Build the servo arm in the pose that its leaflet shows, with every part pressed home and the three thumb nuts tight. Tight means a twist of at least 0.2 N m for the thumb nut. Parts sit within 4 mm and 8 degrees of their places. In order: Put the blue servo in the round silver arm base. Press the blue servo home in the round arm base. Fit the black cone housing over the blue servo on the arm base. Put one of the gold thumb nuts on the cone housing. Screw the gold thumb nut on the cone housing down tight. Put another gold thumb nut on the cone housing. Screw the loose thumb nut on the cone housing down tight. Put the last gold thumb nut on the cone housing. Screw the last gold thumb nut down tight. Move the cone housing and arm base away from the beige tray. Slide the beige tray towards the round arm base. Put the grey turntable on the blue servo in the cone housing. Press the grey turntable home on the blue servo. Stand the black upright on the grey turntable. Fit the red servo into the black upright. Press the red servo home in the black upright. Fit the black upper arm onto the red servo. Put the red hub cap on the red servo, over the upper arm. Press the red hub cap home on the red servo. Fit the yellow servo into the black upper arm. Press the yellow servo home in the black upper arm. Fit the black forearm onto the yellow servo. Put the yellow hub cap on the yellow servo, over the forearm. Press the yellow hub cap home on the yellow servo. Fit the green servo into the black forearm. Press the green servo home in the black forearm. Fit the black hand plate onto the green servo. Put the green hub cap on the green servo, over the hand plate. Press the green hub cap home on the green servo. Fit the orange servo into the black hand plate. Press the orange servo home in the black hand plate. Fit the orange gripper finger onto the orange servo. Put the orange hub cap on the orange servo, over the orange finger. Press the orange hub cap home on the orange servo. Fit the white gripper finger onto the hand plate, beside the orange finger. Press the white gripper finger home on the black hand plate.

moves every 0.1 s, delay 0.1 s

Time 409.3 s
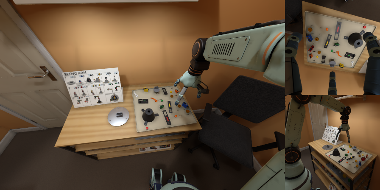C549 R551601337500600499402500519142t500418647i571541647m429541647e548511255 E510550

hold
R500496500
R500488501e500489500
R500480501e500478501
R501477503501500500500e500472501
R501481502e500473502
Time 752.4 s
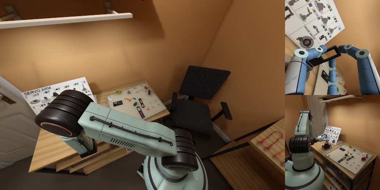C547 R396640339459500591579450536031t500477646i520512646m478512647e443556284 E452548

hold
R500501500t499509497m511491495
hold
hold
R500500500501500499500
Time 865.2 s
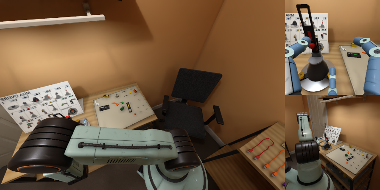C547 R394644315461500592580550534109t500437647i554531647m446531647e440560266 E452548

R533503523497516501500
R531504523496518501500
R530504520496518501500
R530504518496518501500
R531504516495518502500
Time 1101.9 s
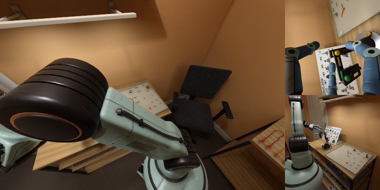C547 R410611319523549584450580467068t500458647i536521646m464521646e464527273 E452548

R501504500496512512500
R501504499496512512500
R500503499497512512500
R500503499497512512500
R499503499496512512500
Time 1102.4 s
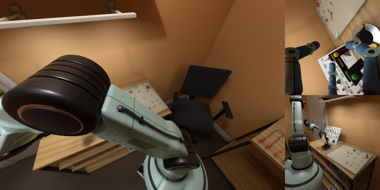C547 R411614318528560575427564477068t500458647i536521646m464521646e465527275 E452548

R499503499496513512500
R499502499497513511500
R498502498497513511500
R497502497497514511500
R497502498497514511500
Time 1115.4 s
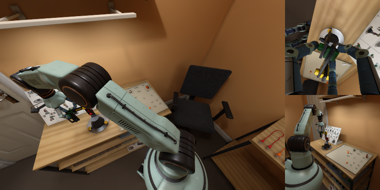C547 R382623328511599497468506595047t500456646i520511646m476514646e455544300 E452548

Rt500487500i519511500m485509500
Rt500496500i511506500m492504500
Rt500502500
Rt500506500
hold
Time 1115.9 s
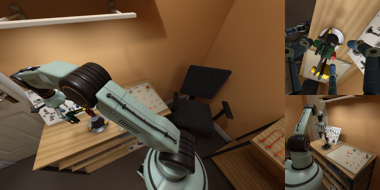C547 R382623328511599497468506595084t500444646i541523647m459523647e455544300 E452548

Rt500504500
Rt500503501
Rt500503501
hold
hold
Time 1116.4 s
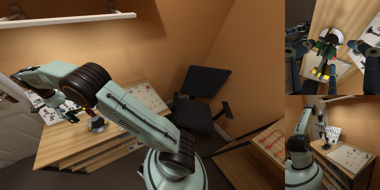C547 R382623328511599497468506595081t500449647i541523647m459523647e455544300 E452548

R501500499501500500500
R502500497502500501500
R502501494503500502500t500500499
R503501492504500502500t500499499
R503499493504500502500t500502500
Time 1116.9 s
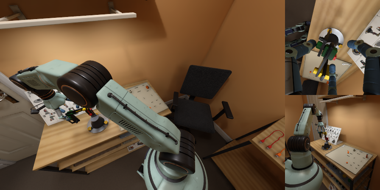C547 R382624327510600500468503595080t500450647i541523647m459523647e456542299 E452548

R503497494504500501500t500503500
R501489496
R499482497501500500500
R498479498
R499481499
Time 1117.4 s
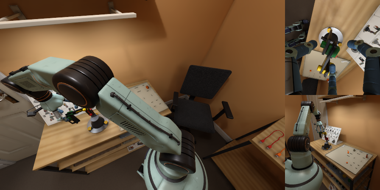C547 R383619324508600506468497595078t500452646i541523647m459523647e459537295 E452548

R499489500
hold
hold
hold
R501496499t500505500i496498500m504498500
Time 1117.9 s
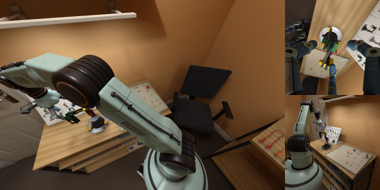C547 R382614324508600506468497595078t500453646i541523647m459523647e459537295 E452548

R501490500t500512500i490494500m511494500
R500481500t500512500i490494500
R500475500t500511500i490494500m510494500
R500471500t500508498i490494497m510494497
R500471500t500503500i496498500m504498500
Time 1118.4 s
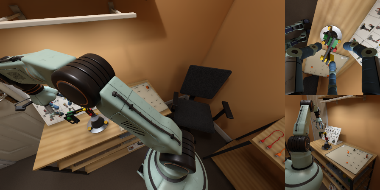C547 R383607324508600506468497595054t500466646i531517647m469518647e460535294 E452548

R500479500t500509497i489494496m512494496
R500487500t500498501i501501501m499501501
R500494500t500498501
hold
hold
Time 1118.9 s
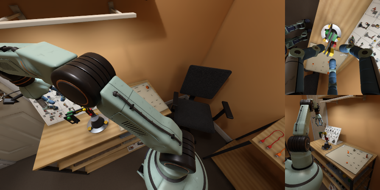C547 R383596324508600506468497595041t500470646i524514646m476514646e461535294 E452548

hold
B499497500
B497492500
B494487500
B491482500
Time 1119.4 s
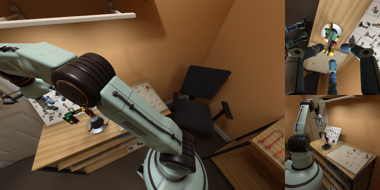C547 R383597324508599506468497595045t500469646i526515646m474515646e460535294 E452548

B489477500
B488473500
B487469500
B485466500
B484465500
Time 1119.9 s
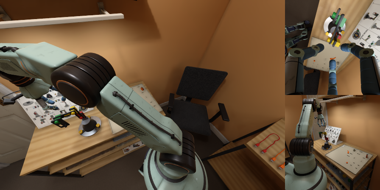C547 R383597324508600506468497595045t500469646i526515646m474515646e459535293 E452548

B484464500
B484464500
B484465500
B485467500
B486469500
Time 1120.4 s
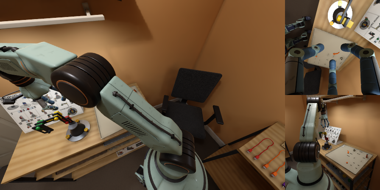C547 R383596324508600506468497595045t500469646i526515646m474515646e458535293 E452548

B488472500
B489476500
B491480500
B494485500
B496491500
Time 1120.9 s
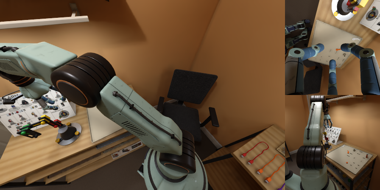C547 R383596324508600506468497595045t500469646i526515646m474515646e459535294 E452548

hold
hold
hold
R500500500
hold
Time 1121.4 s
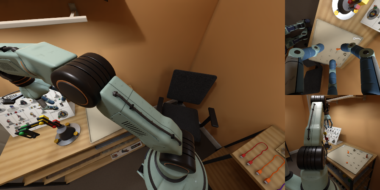C547 R383597324508600506468497595045t500469646i526515646m474515646e461535294 E452548

hold
hold
R503502503500498500500
R506505508499495500500
R511509515498492501500
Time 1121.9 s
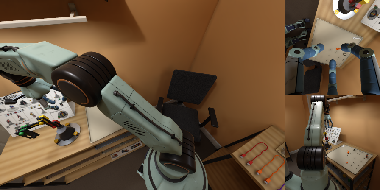C547 R384597325508600506466497594045t500469646i526515646m474515646e461534294 E452548

R517514522498488501500
R521517527498485502500
R523519530498483502500
R523519531497483502500
R523520531497483501500
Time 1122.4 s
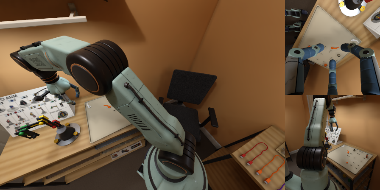C547 R394606338504600503442500582045t500469646i526515646m474515646e468530299 E452548

R523520531498482501500
R523519530498482502500
R524519530498483502500
R524520530499483502500
R523520530499483503500
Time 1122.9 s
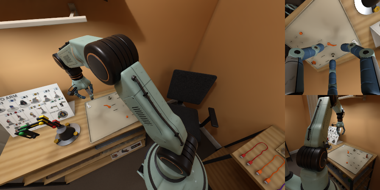C547 R407617355500600498419501558045t500469646i526515646m474515646e474529307 E452548

R524519531498483503500
R524519531498482502500
R524520531499482502500
R523520530499483503500
R524520531499482503500
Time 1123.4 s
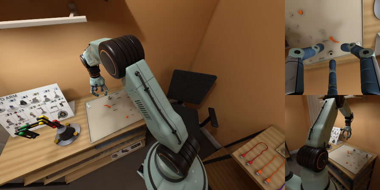C547 R420628371495600494404497528045t500469646i526515646m474515646e478532317 E452548

R524520531500482503500
R524520531500483504500
R523520530500483504500
R523520530500483504500
R523520530500483503500
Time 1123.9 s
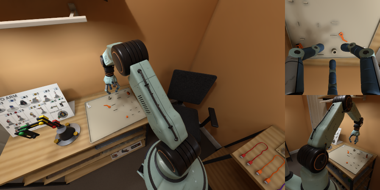C547 R432639388490599490401490495045t500469646i526515646m474515646e482538328 E452548

R523519530500483503500
R523519530500483504500
R524520531501483505500
R524520530501483505500
R524521531501483505500
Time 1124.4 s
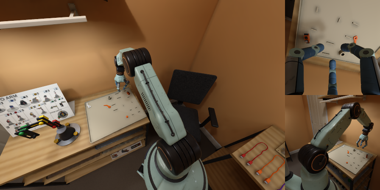C547 R445650405486598486409482463045t500469646i526515646m474515646e487550341 E452548

R523520530501483505500
R523520530501483504500
R521518527501485504500
R518515523501487504500
R513511517501491503500
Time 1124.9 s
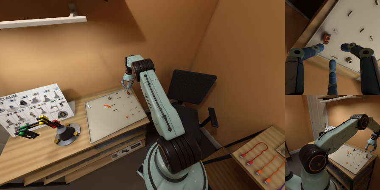C547 R458660420483597482426475437045t500469646i526515646m474515646e494567353 E452548

R508507510501495502500
R504503504501497501500
R501501501
hold
hold
R499504500
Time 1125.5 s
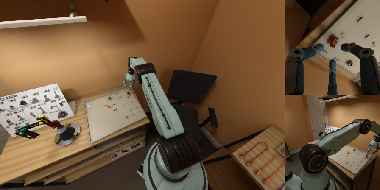C547 R461663424481596481432474431045t500469646i526515646m474515646e496575357 E452548

R499508499
R498513498
R497516497
R496519496
R496521496
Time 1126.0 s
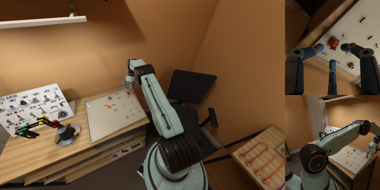C547 R460668423481596481432474432045t500469646i526515646m474515646e496577357 E452548

R496518497499500500500
R497514498
R498509498
R499505499
hold
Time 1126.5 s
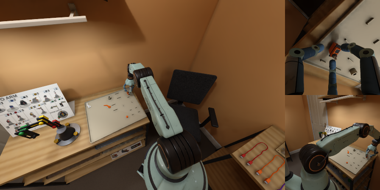C547 R458677422482596480432473432045t500469646i526515646m474515646e494582358 E452548

R500501500
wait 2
Rt500504500i496498500m504498500
R500500499
Rt500504500i496498500m504498500
Rt500504500i496498500m504498500
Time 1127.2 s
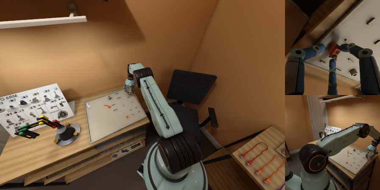C547 R458677422481596481432473432039t500472646i524514646m476514646e494582358 E452548

Rt500504500i496498500m504498500
Rt500504500i499499500m501499500
Rt500504500i501500500m499500500
R500501500t500504500
Rt500504500
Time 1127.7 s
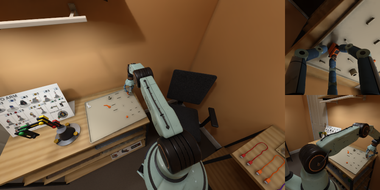C547 R458677422481596481432473432032t500478646i522512647m478513647e494582358 E452548

Rt500504500
Rt500504500
Rt500504500
Rt500504500
Rt500504500
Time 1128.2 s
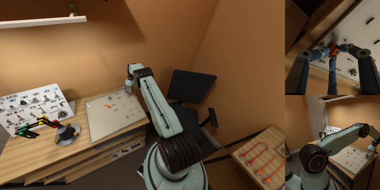C547 R458677422481596481432473432029t500485646i523513647m477513647e494582358 E452548

Rt500504500
Rt500504500
Rt500504500
Rt500504500
Rt500504500
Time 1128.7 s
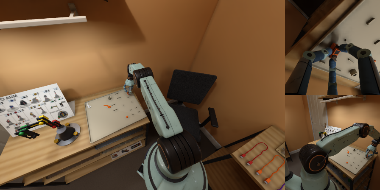C547 R458677422481596481432473432025t500491646i523513647m477513647e494582358 E452548

Rt500501499i497499499m503498499
Rt500503497i493496497m507496497
Ri492496497m508496497
hold
hold
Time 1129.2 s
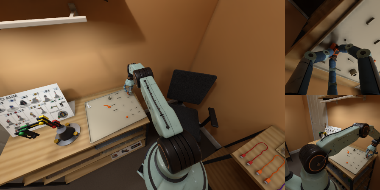C547 R458677422481596481432473432020t500494645i521512646m479512646e494582358 E452548

hold
hold
hold
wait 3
R500499500m506497498
R500497500
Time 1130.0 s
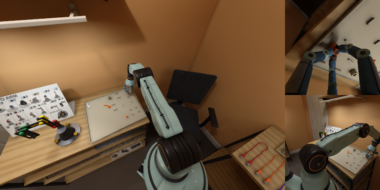C547 R458677422481596481432473432020t500494645i521512646m479512646e494582358 E452548

R500492500i494497498
R500486500
R500480500
R500474500
R499467500
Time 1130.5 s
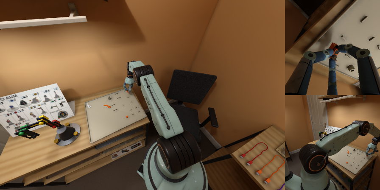C547 R458670421481596481432473432020t500494645i521511646m479511646e495578357 E452548

R500463500
R500463500
R500466500
R500476500
R500485500
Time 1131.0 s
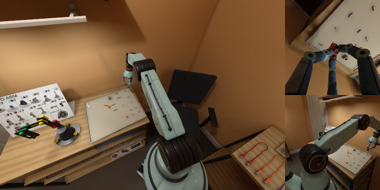C547 R458651422481596481432473432020t500494645i521511646m479511646e495568354 E452548

R500493500
hold
hold
hold
B501503500
B504507500
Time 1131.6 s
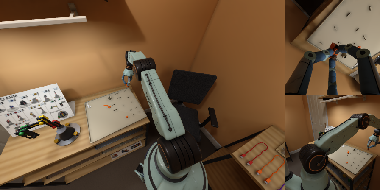C547 R458649422481596481432473432020t500494645i521511646m479511646e496566354 E452548

B506513500
B508518500
B511522500
R499500499 B513526500
B514529500
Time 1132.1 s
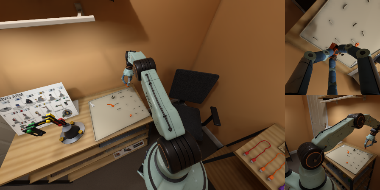C547 R458648422481596481432473432020t500494645i521511646m479511646e497566354 E452548

B515531500
B516534499
B517536499
B518536500
B518537500
